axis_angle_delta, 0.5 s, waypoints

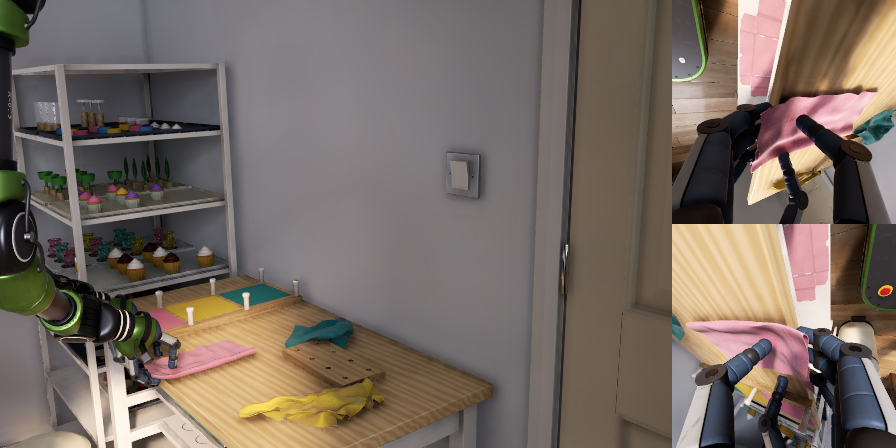R 341 -54 805, 47 22 -86, -88 18 -43, 26, tips 0 -22 145, 12 20 146, -12 21 146. L 343 22 805, 46 -24 -86, 89 16 43, 25, tips 0 22 146, 12 -21 147, -12 -21 147. Base. Camera -134 -1303 1383, 59 78 -21, 80 -60 -3

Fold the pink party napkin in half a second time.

right position: 0.0 0.0 0.0; gripper: 1.7; thumb: 0.0 0.4 0.0; index: 0.0 -0.5 0.0; middle: 0.0 -0.4 0.0
left position: 0.0 0.0 0.0; gripper: 1.4; thumb: 0.0 -0.5 0.0; index: 0.0 0.6 0.0; middle: 0.0 0.5 0.0
